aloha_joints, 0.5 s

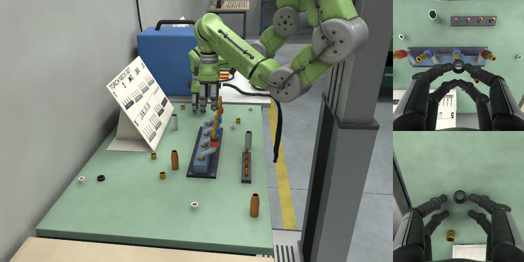R joints 29 -6 35 57 147 104 28, 430 -391 16, 0 0 -100, 0 100 0, 40, tips 18 -28 147, 18 28 146, -18 28 146, -18 -28 146. L joints -34 -33 62 89 105 165 47, 339 26 210, 0 0 -100, 3 100 0, 20, tips 18 18 146, 18 -18 146, -18 -7 146, -18 4 146. Torso joints 834. Base. Camera 230 1089 652, 13 -88 -45, -99 -13 -3
[-0.587, -0.568, 1.078, 1.552, 1.830, 2.876, 0.813, 0.15, 0.018, 0.018, 0.146, 0.018, -0.018, 0.146, -0.018, -0.007, 0.146, -0.018, 0.004, 0.146, 0.504, -0.101, 0.612, 0.994, 2.568, 1.822, 0.493, 0.32, 0.018, -0.028, 0.147, 0.018, 0.028, 0.146, -0.018, 0.028, 0.146, -0.018, -0.028, 0.146, 0.834, 0.000, 0.000, 0.000]

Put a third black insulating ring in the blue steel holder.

[-0.606, -0.496, 0.921, 1.625, 1.886, 2.823, 0.885, 0.04, 0.018, 0.006, 0.142, 0.018, -0.001, 0.140, -0.018, 0.009, 0.138, -0.018, -0.011, 0.138, 0.504, -0.101, 0.605, 0.994, 2.574, 1.810, 0.499, 0.32, 0.018, -0.028, 0.147, 0.018, 0.028, 0.146, -0.018, 0.028, 0.146, -0.018, -0.028, 0.146, 0.834, 0.000, 0.000, 0.000]
